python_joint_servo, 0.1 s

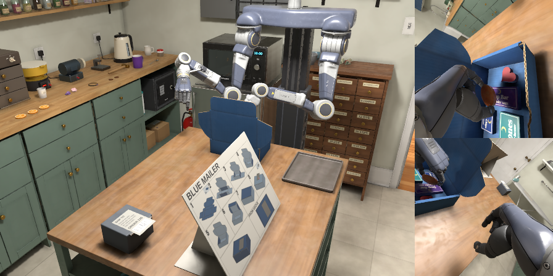R joints 20 28 37 102 34 -116 -68, 421 -377 1048, 15 9 -99, 84 51 17, 22, tips 15 21 125, 15 73 125, 6 43 74, -10 40 66, -21 39 60. L joints -5 29 -54 89 6 -70 3, 443 -110 952, 21 16 -96, -58 81 0, 30, tips 15 -17 124, 14 -78 125, 7 -45 63, -10 -43 56, -22 -42 51. Torso joints 707. Base. Camera 1801 470 1685, -79 -42 -45, -47 88 -2
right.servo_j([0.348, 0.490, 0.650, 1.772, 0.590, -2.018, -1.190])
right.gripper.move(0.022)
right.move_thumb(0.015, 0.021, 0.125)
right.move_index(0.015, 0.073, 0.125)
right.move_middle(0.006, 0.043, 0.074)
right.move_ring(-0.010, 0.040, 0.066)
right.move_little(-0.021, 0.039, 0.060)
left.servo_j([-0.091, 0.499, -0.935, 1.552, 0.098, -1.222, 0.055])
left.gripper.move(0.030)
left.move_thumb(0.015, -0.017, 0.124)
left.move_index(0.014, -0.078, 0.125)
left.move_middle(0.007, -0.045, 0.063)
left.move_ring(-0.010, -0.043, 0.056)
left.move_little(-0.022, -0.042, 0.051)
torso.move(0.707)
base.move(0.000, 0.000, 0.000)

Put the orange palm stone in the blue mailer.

right.move_little(-0.022, 0.040, 0.059)
left.servo_j([-0.091, 0.455, -0.945, 1.480, 0.063, -1.121, 0.061])
left.gripper.move(0.015)
left.move_thumb(0.016, -0.033, 0.121)
left.move_index(0.016, -0.062, 0.122)
left.move_ring(-0.010, -0.042, 0.056)
left.move_little(-0.021, -0.042, 0.051)
